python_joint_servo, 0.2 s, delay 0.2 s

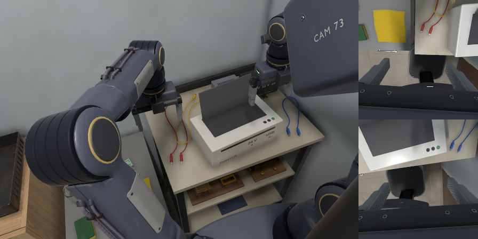R joints -7 10 11 98 -21 79 23, 402 -191 289, 0 0 -100, 0 -100 0, 110. L joints -22 17 -1 94 -19 78 26, 426 147 281, 0 0 -100, 0 -100 0, 107. Torso joints 505. Base. Camera -79 183 825, 67 -12 -74, -27 -96 -9
right.servo_j([-0.119, 0.173, 0.184, 1.713, -0.372, 1.381, 0.396])
right.gripper.move(0.110)
left.servo_j([-0.377, 0.293, -0.023, 1.633, -0.328, 1.355, 0.448])
left.gripper.move(0.107)
torso.move(0.505)
base.move(0.000, 0.000, 0.000)

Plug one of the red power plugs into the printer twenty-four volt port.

right.servo_j([-0.118, 0.172, 0.183, 1.714, -0.372, 1.380, 0.395])
left.servo_j([-0.345, 0.476, -0.037, 1.526, -0.337, 1.266, 0.434])
left.gripper.move(0.086)
